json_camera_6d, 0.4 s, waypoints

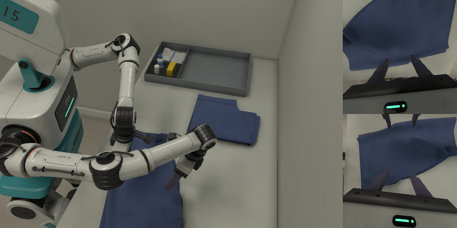R 5 232 1096, -37 63 68, 38 -57 73, 77. L -177 194 1132, -12 71 69, -17 67 -72, 78. Base. Camera 1009, 1 -73 -69
{"right": {"position": [0.005, 0.232, 1.096], "rotation": [-0.848, -0.529, 0.025, 0.376, -0.569, 0.732], "gripper": 0.077}, "left": {"position": [-0.177, 0.194, 1.132], "rotation": [0.978, 0.203, -0.037, -0.168, 0.675, -0.719], "gripper": 0.078}, "base": [0.000, 0.000, 0.000]}

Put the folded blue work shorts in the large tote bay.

{"right": {"position": [-0.003, 0.228, 1.108], "rotation": [-0.899, -0.400, -0.176, 0.162, -0.679, 0.716], "gripper": 0.080}, "left": {"position": [-0.193, 0.205, 1.127], "rotation": [0.979, 0.197, -0.043, -0.168, 0.676, -0.718], "gripper": 0.078}, "base": [0.000, 0.000, 0.000]}
